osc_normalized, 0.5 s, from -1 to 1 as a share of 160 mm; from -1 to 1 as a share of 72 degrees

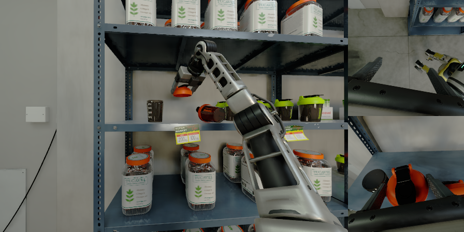R 439 -532 1441, 76 -37 -54, -43 -90 0, 93. L 369 232 1330, 21 -29 -93, -86 -51 -4, 110. Camera 98 -68 1320, 65 -76 0, -76 -65 0

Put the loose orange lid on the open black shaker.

[0.149, 0.082, -0.015, 0.027, -0.020, 0.001, -0.51, 0.000, 0.000, 0.000, 0.000, 0.000, 0.000, -1.00]
